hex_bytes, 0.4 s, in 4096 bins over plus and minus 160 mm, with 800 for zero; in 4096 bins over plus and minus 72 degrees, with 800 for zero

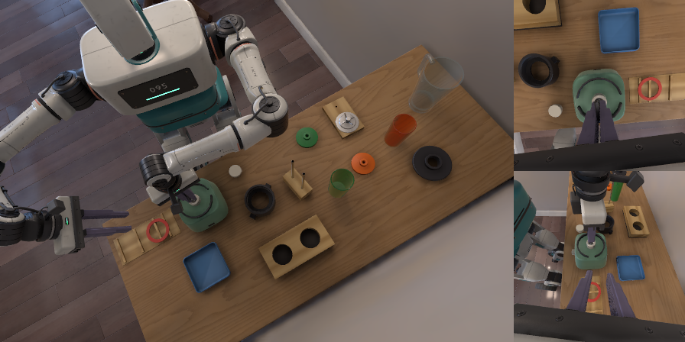R -454 799 127, 52 84 16, 30 0 -95, 30. L -309 904 218, -1 100 -1, -84 -1 -54, 4. Base. Camera 1067, -11 95 31, 99 11 0

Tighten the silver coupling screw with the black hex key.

800800800800800800C34803801802809800C83FFF800800800
